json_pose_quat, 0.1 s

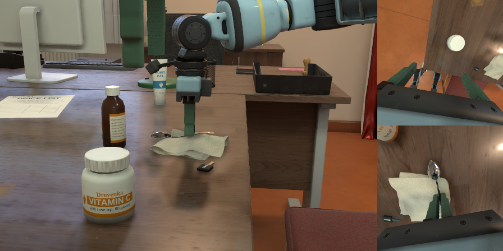R 478 -490 26, 0 0 -100, 3 -100 0, 7. L 482 -73 236, 0 0 -100, 0 -100 0, 110. Camera 378 409 283, 11 -96 -26, -99 -11 1
{"right": {"position": [0.478, -0.490, 0.026], "rotation": [0.002, 1.000, 0.013, 0.002], "gripper": 0.007}, "left": {"position": [0.482, -0.073, 0.236], "rotation": [0.000, -1.000, 0.000, 0.000], "gripper": 0.110}}

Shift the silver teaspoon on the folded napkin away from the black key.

{"right": {"position": [0.478, -0.490, 0.023]}}
